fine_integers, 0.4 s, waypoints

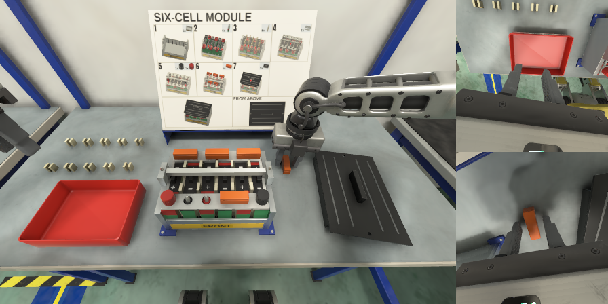R 438 -168 22, 0 0 -100, -11 -99 0, 38. L 319 342 217, 0 0 -100, -17 -99 0, 36. Base. Head 0 49. Camera 118 0 430, 66 0 -75, 0 -100 0
43766,-16767,2224,-31348,1761,-55,3830,31914,34232,21740,31300,-2658,50,3590,0,0,0,4,8505

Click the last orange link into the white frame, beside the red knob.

43762,-16782,2209,-31405,1599,-56,30,31877,34241,21768,31300,-2659,47,3590,33,0,0,-54,8487
